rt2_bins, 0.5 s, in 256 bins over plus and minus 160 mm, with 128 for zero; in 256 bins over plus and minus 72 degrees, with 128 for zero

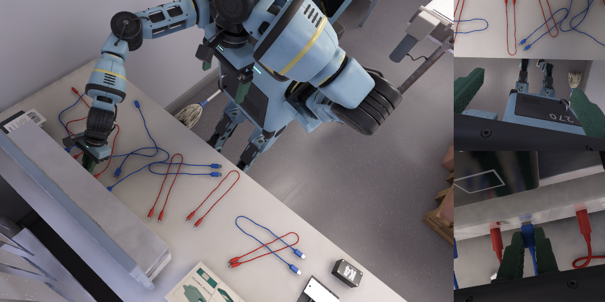R 671 -104 61, 49 10 -87, 21 -98 0, 15. L 338 133 520, 0 0 -100, 0 -100 0, 110. Base. Camera 685 453 1008, -42 -30 -86, -76 63 15

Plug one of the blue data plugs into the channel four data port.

0 127 128 128 128 128 128 255 128 128 128 128 128 128 0 128 128 128
